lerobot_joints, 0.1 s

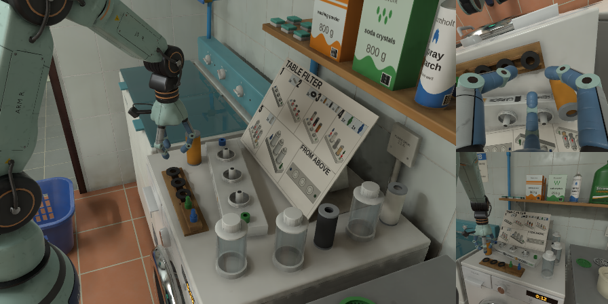R joints -31 8 114 -7 49 -9, 341 206 92, 0 0 -100, 72 70 0, 43, tips 0 -31 146, 25 14 146, -25 15 146. Torso joints 205. Base. Camera 169 -694 659, 29 79 -54, 94 -35 0
{"j1.pos": -30.9, "j2.pos": 8.4, "j3.pos": 114.4, "j4.pos": -7.3, "j5.pos": 48.5, "j6.pos": -8.7, "grip.pos": 30, "thumb_x.pos": 0.0, "thumb_y.pos": -31.2, "thumb_z.pos": 145.9, "index_x.pos": 25.1, "index_y.pos": 14.4, "index_z.pos": 145.7, "middle_x.pos": -24.8, "middle_y.pos": 14.6, "middle_z.pos": 145.9, "t1.pos": 205.0, "forward.pos": 0.0, "left.pos": 0.0, "turn_left.pos": 0.0}

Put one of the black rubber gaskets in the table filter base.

{"j1.pos": -30.3, "j2.pos": 10.6, "j3.pos": 117.0, "j4.pos": -7.8, "j5.pos": 43.6, "j6.pos": 4.1, "grip.pos": 31, "thumb_x.pos": 0.0, "thumb_y.pos": -31.2, "thumb_z.pos": 146.9, "index_x.pos": 27.1, "index_y.pos": 15.4, "index_z.pos": 146.7, "middle_x.pos": -27.8, "middle_y.pos": 15.6, "middle_z.pos": 146.9, "t1.pos": 205.0, "forward.pos": -0.1, "left.pos": 0.2, "turn_left.pos": 0.0}
